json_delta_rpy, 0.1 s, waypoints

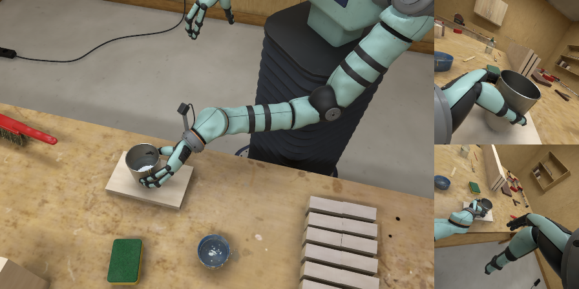R 405 14 312, 0 0 -100, 100 0 0, 81, tips 13 -10 103, 18 89 104, 3 90 105. L 660 131 80, 84 -44 -32, -47 -88 -1, 71, tips 12 5 105, 17 -78 106, 3 -78 106. Camera 727 593 806, -28 -49 -82, -87 50 0

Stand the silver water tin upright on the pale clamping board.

{"right": {"position": {"x": -0.1, "y": -0.1, "z": 0.1}, "rotation": {"roll": 0.0, "pitch": -0.1, "yaw": 0.0}}, "left": {"position": {"x": 0.1, "y": 0.0, "z": -5.5}, "rotation": {"roll": -0.4, "pitch": -0.6, "yaw": 0.0}, "grip": 0.70, "thumb": {"thumb_x": 1.7, "thumb_y": -24.6, "thumb_z": 2.1}, "index": {"index_x": -0.5, "index_y": 20.0, "index_z": 0.0}, "middle": {"middle_x": 0.5, "middle_y": 10.0, "middle_z": -0.7}}}
